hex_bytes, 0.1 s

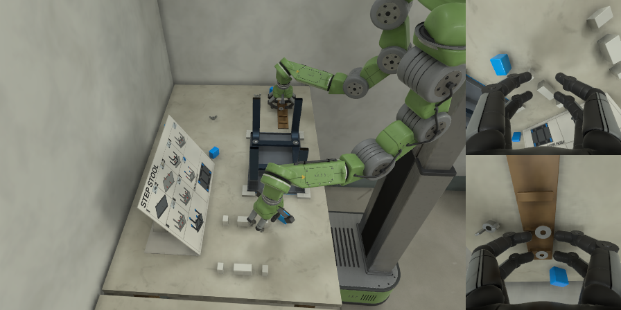R 201 1007 1333, 2 97 24, -100 0 8, 31, tips 18 -23 131, 18 24 131, -18 23 131, -18 -23 131. L 66 932 618, -12 99 12, -73 0 -68, 37, tips 18 26 146, 18 -27 146, -18 -26 146, -18 27 146. Base. Camera 1874, -3 71 70, 100 4 0

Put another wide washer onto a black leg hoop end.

802801809800800800C608008008008007DF7FE8007E580180081B800800800800800800800B52800800800800800800800800800800800800800800800
